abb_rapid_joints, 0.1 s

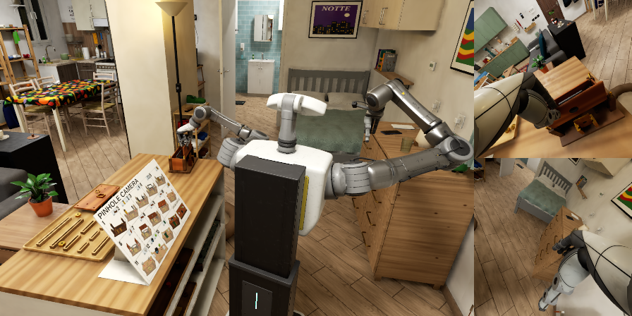R joints 76 71 -30 111 -102 102 -129, 546 -238 327, 0 0 -100, 100 0 0, 104, tips 9 -10 133, 25 112 135, 7 113 135, -11 113 131. L joints 75 15 86 96 -86 -74 19, 402 695 158, 3 5 -100, 37 -93 -3, 0, tips 17 -42 133, 18 -57 135, 7 -49 67, -11 -46 60. Torso joints 697. Base. Camera -877 -262 808, 81 40 -42, 44 -90 0
T_ROB_R: MoveAbsJ [75.6,70.7,-30.4,111.2,-102.3,102.2,-128.6], vmax, fine, tool0;
T_ROB_R: g_MoveTo 103.7;
T_ROB_R: Set_thumb [8.8,-10.0,133.1];
T_ROB_R: Set_index [24.9,112.2,134.9];
T_ROB_R: Set_middle [6.5,112.7,135.3];
T_ROB_R: Set_ring [-11.4,113.1,131.3];
T_ROB_L: MoveAbsJ [75.2,14.6,86.0,96.2,-86.2,-74.4,19.4], vmax, fine, tool0;
T_ROB_L: g_MoveTo 0.0;
T_ROB_L: Set_thumb [17.2,-41.6,133.2];
T_ROB_L: Set_index [18.3,-57.0,134.8];
T_ROB_L: Set_middle [7.0,-48.5,67.5];
T_ROB_L: Set_ring [-10.7,-46.2,60.0];
Set_torso [696.8];
Set_base [0.0,0.0,0.0];

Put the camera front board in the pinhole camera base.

T_ROB_L: MoveAbsJ [74.7,14.5,86.1,95.6,-86.4,-74.2,20.1], vmax, fine, tool0;
T_ROB_L: g_MoveTo 0.2;
T_ROB_L: Set_thumb [22.2,-71.6,119.1];
T_ROB_L: Set_index [23.7,-27.7,118.5];
T_ROB_L: Set_middle [7.0,-48.3,67.8];
T_ROB_L: Set_ring [-10.6,-45.4,60.7];
Set_base [0.1,0.0,0.0];
